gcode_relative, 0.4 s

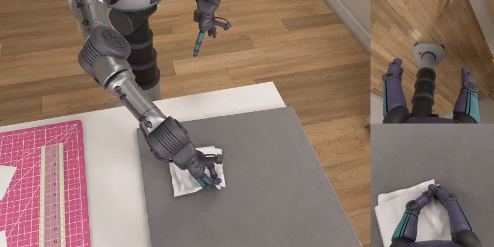R 503 -380 879, 56 21 -80, 34 -94 0, 0, tips 0 -1 97, 8 -1 98, -8 5 98. L 275 -24 902, 0 0 -100, 0 -100 0, 83, tips 0 50 96, 8 -49 97, -8 -49 97. Camera 583 -679 1510, -28 51 -82, 85 52 3

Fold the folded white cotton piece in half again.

T1 G91 G1 X-3.2 Y4.9 Z4.0 A0.0 B0.0 C0.0 S0.6
T1 M100 (thumb) 0.0 -4.9 3.8
T1 M100 (index) 0.0 4.6 3.2
T1 M100 (middle) 0.0 3.4 2.3
T2 G91 G1 X0.0 Y-0.1 Z0.0
